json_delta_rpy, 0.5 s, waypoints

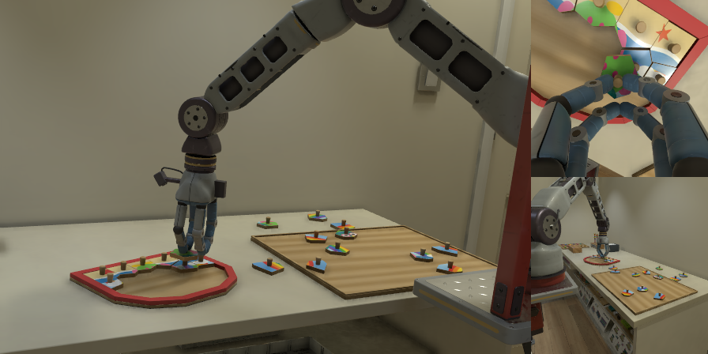R 735 443 64, 0 0 -100, 71 -70 0, 7, tips 18 -13 146, 18 10 146, -18 6 145, -18 -5 146. Camera -451 1001 478, 84 -50 -20, -49 -87 9

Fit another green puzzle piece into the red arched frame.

{"arm": {"position": {"x": 4.8, "y": 35.6, "z": -6.9}, "rotation": {"roll": 0.3, "pitch": 0.0, "yaw": -2.6}, "grip": 0.00, "thumb": {"thumb_x": 0.0, "thumb_y": 9.3, "thumb_z": -3.7}, "index": {"index_x": 0.0, "index_y": -13.6, "index_z": -5.7}, "middle": {"middle_x": 0.0, "middle_y": -12.7, "middle_z": -6.0}, "ring": {"ring_x": 0.0, "ring_y": 12.8, "ring_z": -6.1}}}
